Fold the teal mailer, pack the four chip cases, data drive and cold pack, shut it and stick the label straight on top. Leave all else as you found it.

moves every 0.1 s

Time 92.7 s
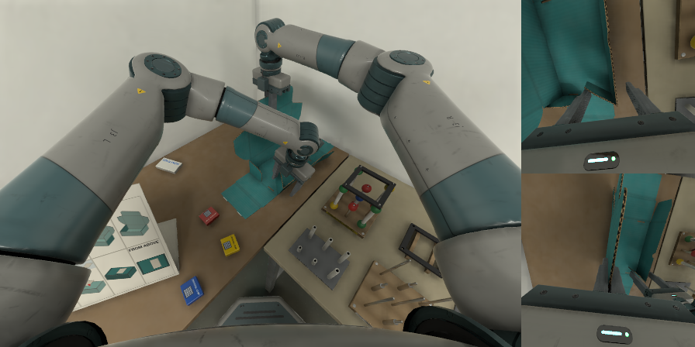C550 R510600406504600497568496427002e566537346 L521640358489598516568519429084e452537341 E498550

L478500479
L480499480500499500493
L480495482499493497500
L478491485498486493487
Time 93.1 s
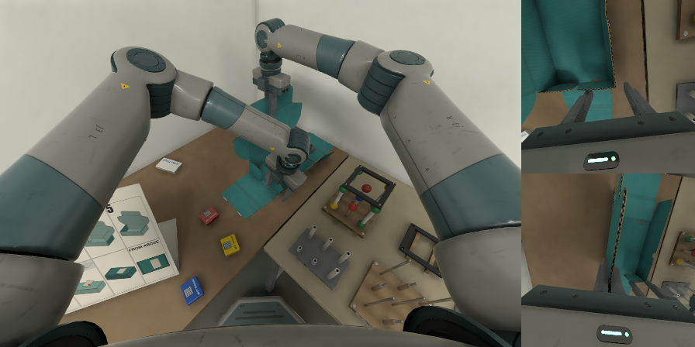C550 R510600406504600497568496427002e566537346 L514640351490598517569519430074e445535341 E498550

L476487486498481490500
L475486486497479489482
L475486487497479489500e452494495
L475486489496479489482
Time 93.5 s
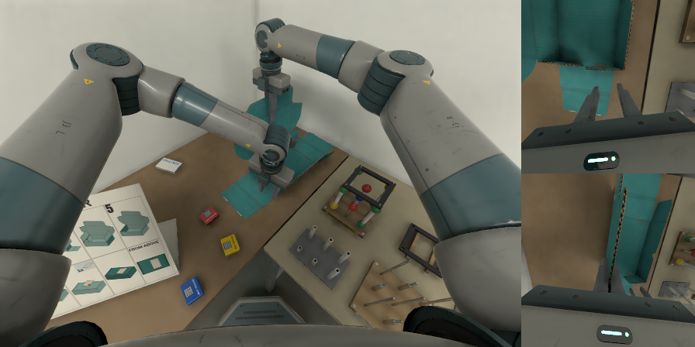C550 R510600406504600497568495427002e566537346 L506635346499599513585508448043e430533340 E498550

L474487490496479489500
L473488491495479490484
R501504499 L471491492494478490500
R501502498 L470493494494478490493
